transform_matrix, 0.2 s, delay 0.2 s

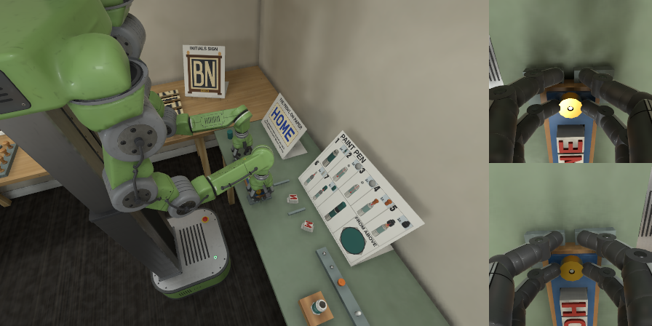R 408 -114 39, 1 1 -100, -100 4 -1, 13, tips 19 -14 147, 18 14 146, -18 19 147, -18 -18 147. L 413 117 39, 2 -1 -100, 100 -6 2, 14, tips 19 15 147, 18 -15 146, -18 -17 147, -18 19 147. Base. Camera 177 -598 920, 20 59 -78, 94 -34 -1
right matrix: -0.042 -0.999 0.009 0.408 -0.999 0.042 0.007 -0.114 -0.008 -0.008 -1.000 0.039; gripper: 0.013; thumb: 0.019 -0.014 0.147; index: 0.018 0.014 0.146; middle: -0.018 0.019 0.147; ring: -0.018 -0.018 0.147
left matrix: 0.058 0.998 0.015 0.413 0.998 -0.058 -0.007 0.117 -0.006 0.016 -1.000 0.039; gripper: 0.014; thumb: 0.019 0.015 0.147; index: 0.018 -0.015 0.146; middle: -0.018 -0.017 0.147; ring: -0.018 0.019 0.147
base: 0.000 0.000 0.000

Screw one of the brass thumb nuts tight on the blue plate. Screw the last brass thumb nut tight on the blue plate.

right matrix: -0.344 -0.939 0.006 0.403 -0.939 0.344 0.005 -0.114 -0.006 -0.004 -1.000 0.034; thumb: 0.019 -0.015 0.147; index: 0.018 0.015 0.147; middle: -0.018 0.015 0.147; ring: -0.018 -0.015 0.147
left matrix: 0.341 0.940 0.008 0.417 0.940 -0.341 -0.001 0.116 0.002 0.008 -1.000 0.033; middle: -0.018 -0.015 0.147; ring: -0.018 0.015 0.147
base: 0.000 0.000 -0.001
